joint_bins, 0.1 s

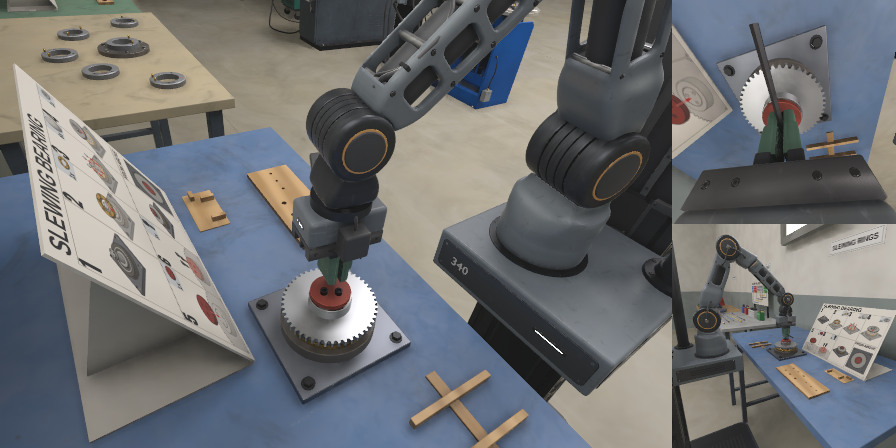R joints 11 14 121 -1 44 87, 427 -76 110, 0 -2 -100, -99 13 0, 5. Torso joints 505. Base. Camera 652 214 482, -47 -61 -63, -83 55 8

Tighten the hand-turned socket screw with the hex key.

128 128 128 128 128 135 1 128 128 128 128
